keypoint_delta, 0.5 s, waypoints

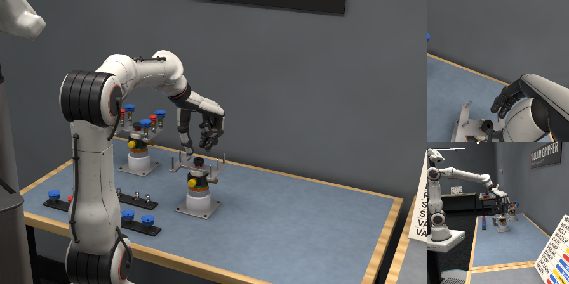R -34 713 1575, 1 100 0, 75 -1 67, 35, tips 21 38 177, 34 94 178, 9 94 178, -14 57 93, -30 56 85. Camera 917, 1 41 91, 100 -1 0

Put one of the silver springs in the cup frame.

R374499514580495472538490511t500500500i500500500m500500501r500500500l500500500
